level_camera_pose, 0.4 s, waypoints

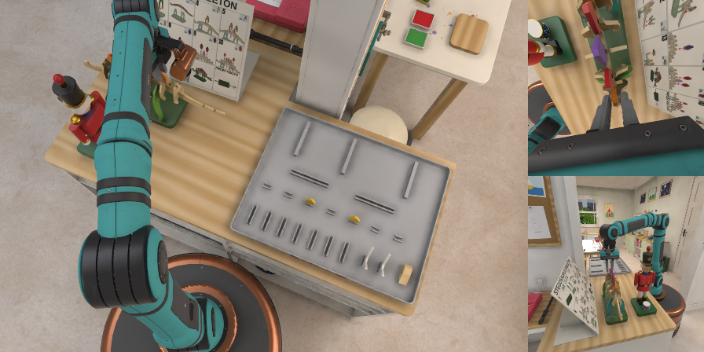R -267 932 634, 0 100 0, 38 0 92, 18. Base. Camera 1146, 1 94 34, 100 -1 0
R433733408500600500538500592018 B500500500

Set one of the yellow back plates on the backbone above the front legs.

R440726404500600500538500592023
